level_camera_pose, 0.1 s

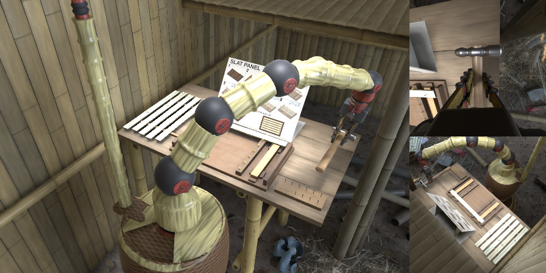R 544 835 1068, -13 99 9, 81 15 -57, 22. Base. Camera 1713, -1 61 80, 100 2 0
R636709517487599509581515443022 B500500500

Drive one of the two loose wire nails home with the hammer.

R641716520497600502584503446000
